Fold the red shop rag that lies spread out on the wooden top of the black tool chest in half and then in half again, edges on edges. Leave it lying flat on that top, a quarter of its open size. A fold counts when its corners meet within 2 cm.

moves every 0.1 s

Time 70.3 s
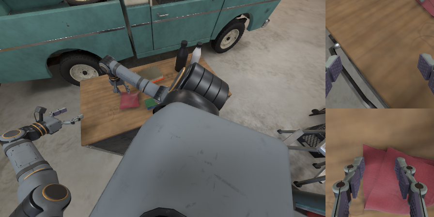C562 R436651363502600500599498513046e505610325 L378638318529555579594499466106e427590226

R500512498
R499505498500500500493
R497502498
R496502498500500500493
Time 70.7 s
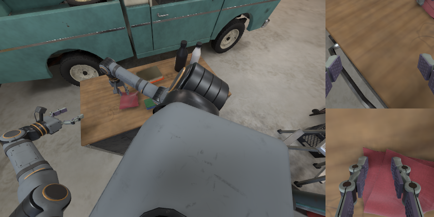C562 R435654363503600500599497513034e503611324 L378638318529555579594499466106e426590227

R495502498
R495502498500500501493
R495502498
R495502498500500501492
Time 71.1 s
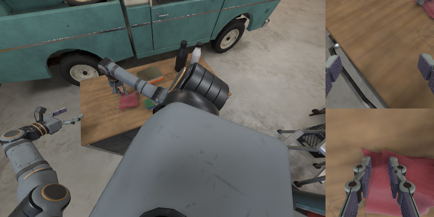C562 R433654363503600500599497513023e502610324 L378638318529555579594499466106e427589227

R496502498
R496503498
hold
hold
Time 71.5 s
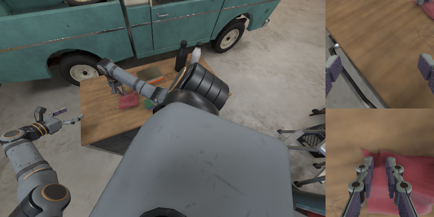C562 R432654363503600501599497513018e500610323 L378638318529555579594499466106e426589227

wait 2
R499496499
R499489499500500501514
R499480500501501503500
R501471501502501505530
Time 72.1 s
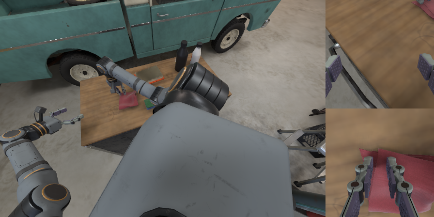C562 R432652363502600500599498513025e501610323 L378638318529555579594499466106e427589226

R502468502502502507500
R503469501502502507500
R502479501
R501488500501501503500
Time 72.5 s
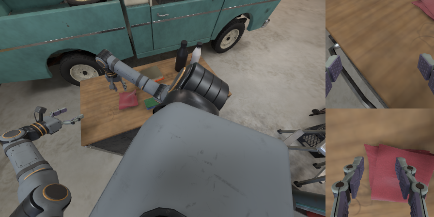C562 R432642364495600503599505511048e505609327 L378638318529555579594499466106e427590226

hold
hold
hold
hold
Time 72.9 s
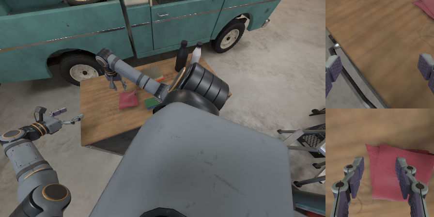C562 R432642364494600503599506511048e506609327 L378638318529555579594499466106e427590226

R507505496499496498500
R513511495499492496497
R518518493498489494500
R518520493498489494500
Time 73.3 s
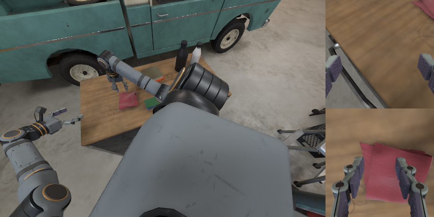C562 R435645363497600502599502517046e507609327 L378638318529555579594499466106e427590226

R515521494499491496500
R510519495
R505518496500497499500
R502515498500499499495
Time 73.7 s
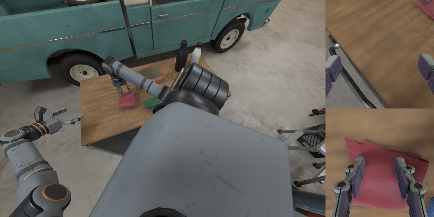C562 R439651362501600501597499525045e510611325 L378638318529555579594499466106e427590226

R500510498
R498504498500500500495
R498501498
R497501498500500500494
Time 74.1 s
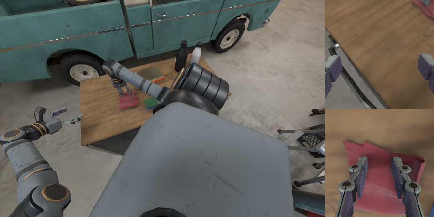C562 R438654362501600501597499525035e509611325 L378638318529555579594499466106e427590227

R497501498
R497501498500500500494
R497501498
R497502498500501500494
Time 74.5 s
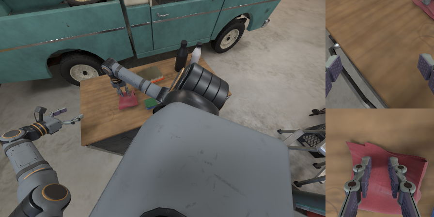C562 R437653362501600500597499525025e508611324 L378638318529555579594499466106e427589227

R497502498
R497502498
hold
hold
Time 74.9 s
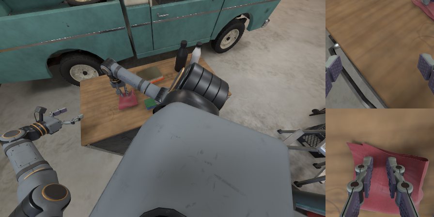C562 R436654361501600500597499525021e506611324 L378638318529555579594499466106e426590227

hold
hold
R499502498500500500494
R497502498500500500490
hold
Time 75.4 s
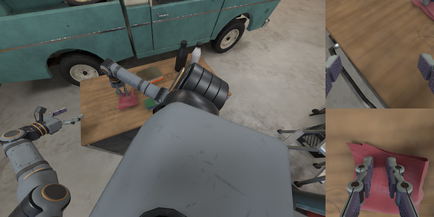C562 R435654361501600500597499525017e506611323 L378638318529555579594499466106e426589227

R496502498
R497502498
R497501498
R499495498
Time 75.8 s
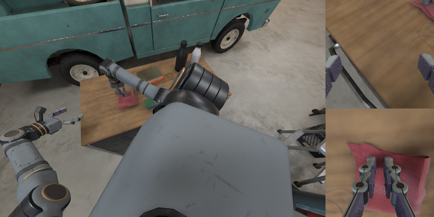C562 R434654361501600500597499525011e505611323 L378638318529555579594499466106e427589227

R500488499501501500520
R500478502501504502500
R499471505502506505535
R499469506502508506500
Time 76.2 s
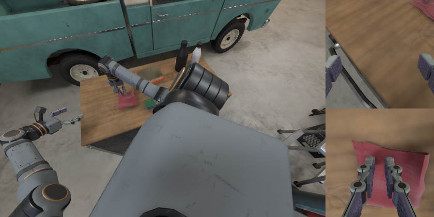C562 R434649361499600501598500522020e506611324 L378638318529555579594499466106e427590226

R498472506502508506500
R498481504
R499489502
hold
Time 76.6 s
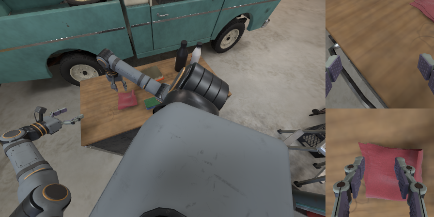C562 R433642363494600503599505515046e507609327 L378638318529555579594499466106e427590226

hold
hold
hold
R506498498501486500497
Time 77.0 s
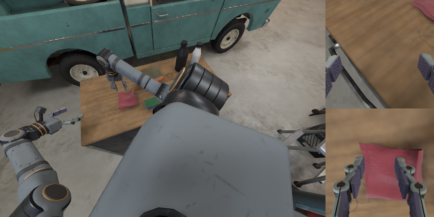C562 R434641364494600503599505516046e507609327 L378638318529555579594499466106e427590226

R510497498501471500493
R515497497502456500500
R518496496502447500489
R521495495502442499500
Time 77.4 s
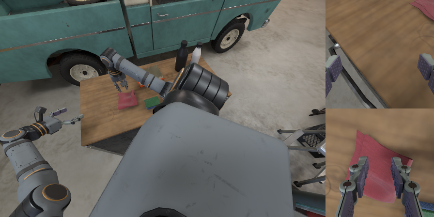C562 R438641363493600502581505559035e512608329 L378638318529555579594499466106e427590226

R521495495502439499496
R521495495502438499500
R521495496502438499496
R521495496502439499500
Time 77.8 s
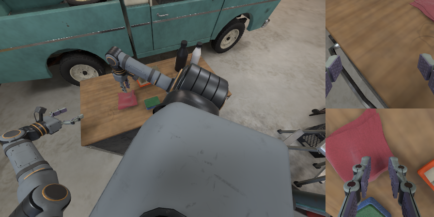C562 R444640362494600500525502597027e520606333 L378638318529555579594499466106e427590226

R521496496502440499497
R519500496502447499500
R517505497501456499500
R514512498501471499500
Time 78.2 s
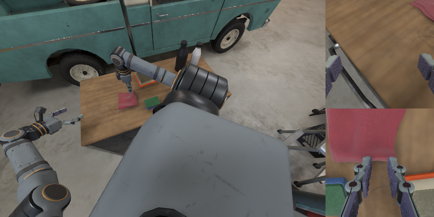C562 R450640361495600498468500595024e527603336 L378638318529555579594499466106e427590226

R510516500
R507518500
R505517501
R506514500
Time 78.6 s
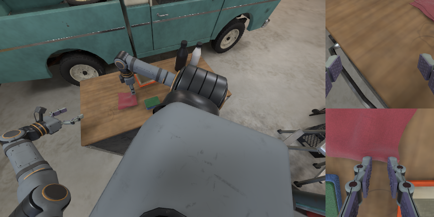C562 R452646362496600498460500592024e530603336 L378638318529555579594499466106e427590226

R506512501
R507510501
R507510501
R507509501
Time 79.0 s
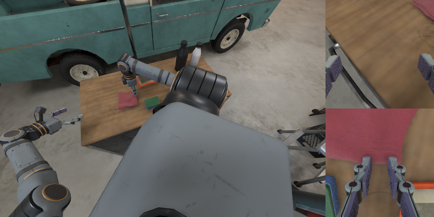C562 R454650362496600498460500592024e532603335 L378638318529555579594499466106e427590226

R506508501
R506507501
R505507501
hold
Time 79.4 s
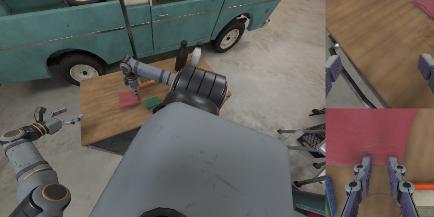C562 R456653363496600498460500592024e534603335 L378638318529555579594499466106e427590226

R502500499500500500503
R501490497
R500479494500501500522
R494470486500504500500
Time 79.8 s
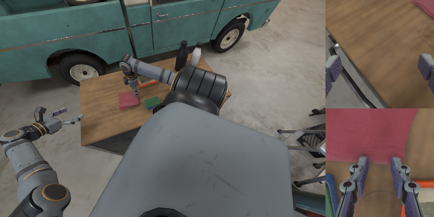C562 R456650363496600498461500592040e535602336 L378638318529555579594499466106e427590226

R489466477500508500526
R486467472500509500500
R487472472500509500500
R491481480499506500500
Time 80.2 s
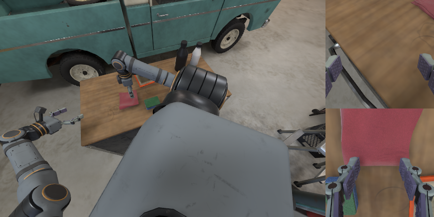C562 R451640355495600499470500595060e531604335 L378638318529555579594499466106e427590226

hold
R499495496
hold
hold
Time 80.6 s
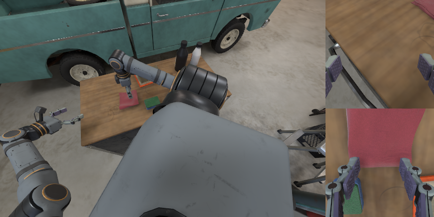C562 R450638353496600498472501596060e529605334 L378638318529555579594499466106e427590226

hold
R497505487502501502496
R493511477503502504490
R490517466504504505500
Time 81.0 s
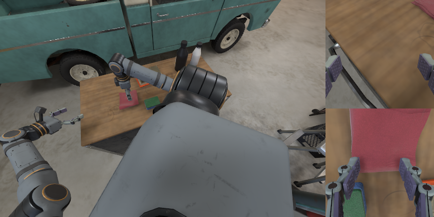C562 R449641349493600500473498596057e529607331 L378638318529555579594499466106e427590226

R488519463504504506488
R490520466504504504500
R492521473503503501500
R495520483503502498500
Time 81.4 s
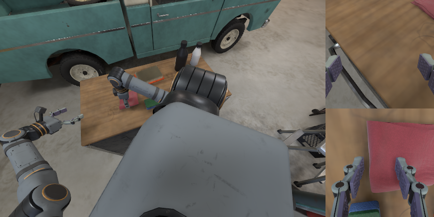C562 R446648340490599504477494597048e526616317 L378638318529555579594499466106e427590227

R497519491502501496500
R499517496502500495500
R499515498501500495494
R500509500501500496500
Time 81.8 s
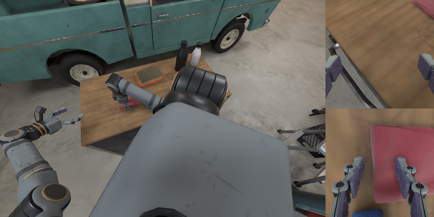C562 R445654338495600506477493597045e522620308 L378638318529555579594499466106e427589226

R500504501501500498488
R500500502
R500499503500500500494
R500499504
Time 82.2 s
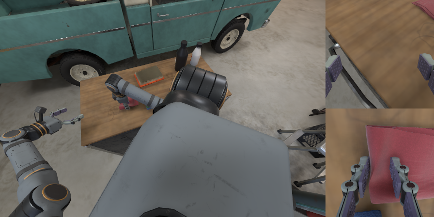C562 R445654339496600506477493597031e520620308 L378638318529555579594499466106e427590227

R499499504500500500493
R499499503
R499499503500500500492
R500499503
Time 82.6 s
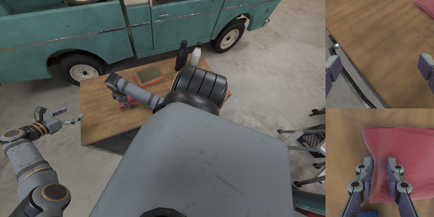C562 R444654341496600506477493597019e520619309 L378638318529555579594499466106e427589226

R500499504500500500492
R500500504
R500500504500500500495
R499500504
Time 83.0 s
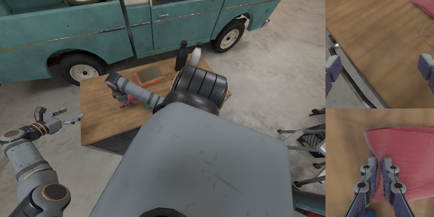C562 R444654343496600506477493597006e520619311 L378638318529555579594499466106e427589226

R499500503
R500500502501500500495
R500500501
hold
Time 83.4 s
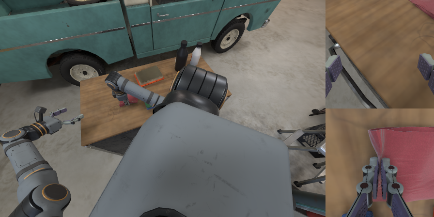C562 R444654344496600507477493597002e519619312 L378638318529555579594499466106e427589226

hold
R501499499
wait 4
R501500500
hold
hold
hold
R502498495500500500520
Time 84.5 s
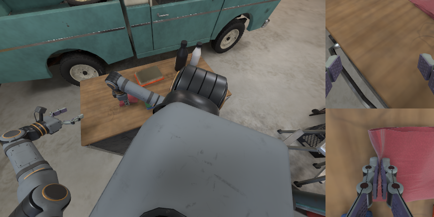C562 R444654344496600507477492597002e519619312 L378638318529555579594499466106e427590227

R503495491499500501524
R503488492499500502500
R503479496498500504525
R503472505497500505500
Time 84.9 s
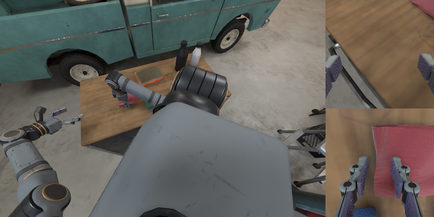C562 R444651342494600506477493597035e521618312 L378638318529555579594499466106e427590227

R503470515496501505514
R505474529496502503500
R506481542497504500522
R507486550497505498500
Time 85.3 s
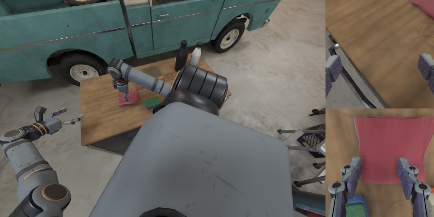C562 R446643352491600502480497598058e525611326 L378638318529555579594499466106e427590226

R507489553498505497517
R506490548498505497500
R506492539499504497500
R504494524
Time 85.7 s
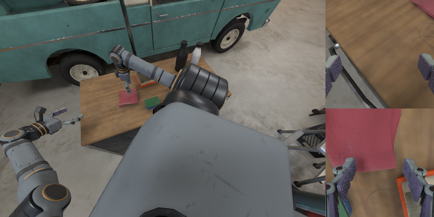C562 R447641367495600499485500599070e524603336 L378638318529555579594499466106e427590226

R503496512
hold
hold
hold
hold
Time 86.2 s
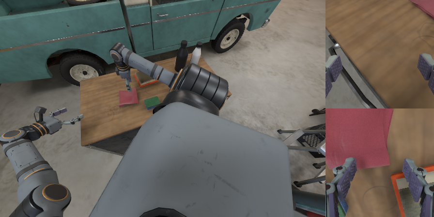C562 R448640369495600500485500599070e523602337 L378638318529555579594499466106e427590226

R498500497499514500503
R495500494498528500506
R492500492497543501500
R490500491497552501509
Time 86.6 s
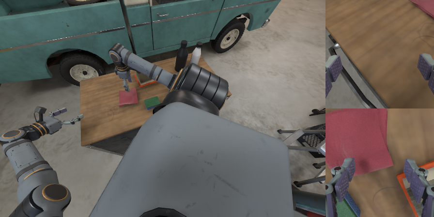C562 R446640368495600499509501600076e522603336 L378638318529555579594499466106e427590226

R489500491496557501500
R488500491496559501503
R488500491496559501500
R488501490496559500504
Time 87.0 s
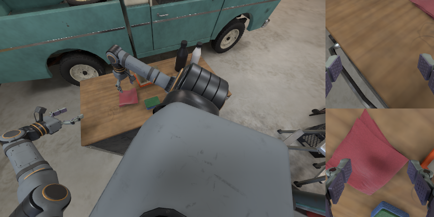C562 R442641366493600499567506574083e518605334 L378638318529555579594499466106e427590226

R489502490496560500500
R489502490496560500504
R489503490496560500500
R489504490495560501504
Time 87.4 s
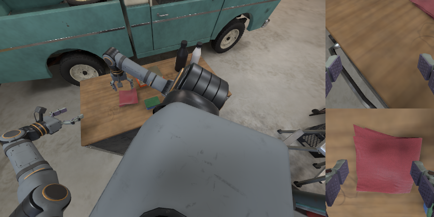C562 R438642363493600499598508517090e514608331 L378638318529555579594499466106e427590226

R490506490495561500500
R490507490495561500504
R490508490495561500500
R489508490496561500504
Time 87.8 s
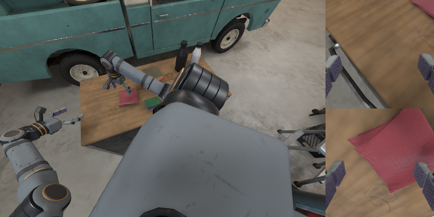C562 R435645360492600499587506451098e511610327 L378638318529555579594499466106e427590226

R489508490496560500500
R490508490496558499503
R491507491496552499500
R493506492496543500500
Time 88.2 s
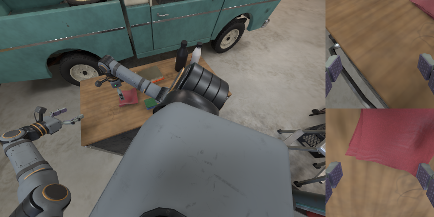C562 R432647358492600499545503411104e507611323 L378638318529555579594499466106e427590226

R496503494497529500500
hold
hold
hold
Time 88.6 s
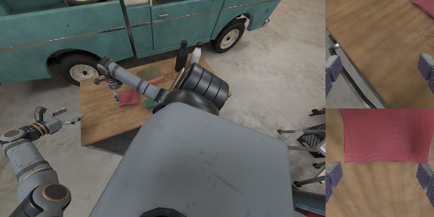C562 R430649357492600499515500401104e506612322 L378638318529555579594499466106e427590226

hold
hold
R496500503500501500480
R493501508500502500460
R489501512499504500500
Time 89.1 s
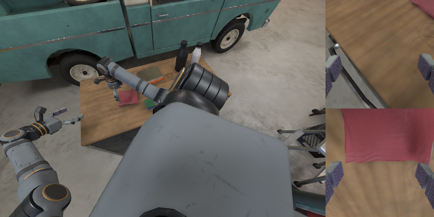C562 R429649358492600498514499401098e504611323 L378638318529555579594499466106e427590226

R488501514499504500460
R488501514499504500460
R489502513499504500464
R491506510
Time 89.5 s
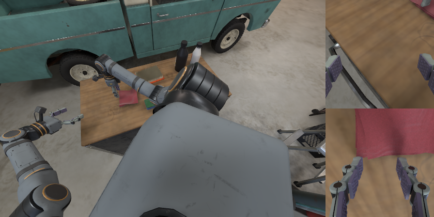C562 R426650362492600497510498400051e499609324 L378638318529555579594499466106e427590226

R494510507499503501500
R497513503
R499512501
R501508499501501500500
